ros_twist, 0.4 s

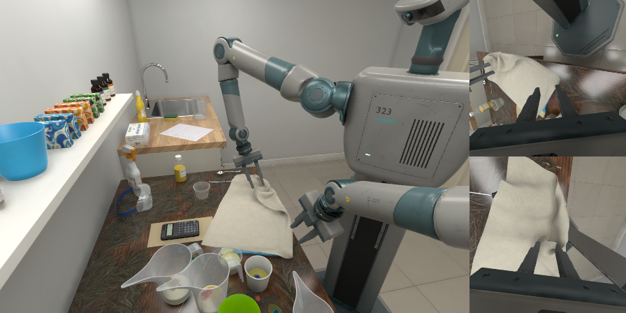R 8 -486 859, -7 37 -93, -59 74 34, 40. L 275 -190 935, -23 -40 -88, 45 76 -47, 40. Camera 862 -38 1508, -73 -50 -46, -56 83 0

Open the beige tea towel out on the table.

right_twist: {linear: {x: 0.089, y: -0.024, z: 0.162}, angular: {x: -0.05, y: -0.22, z: 0.62}}
right_gripper: {position: 0.040}
left_twist: {linear: {x: -0.001, y: -0.001, z: 0.001}, angular: {x: 0.41, y: 0.73, z: 1.57}}
left_gripper: {position: 0.040}
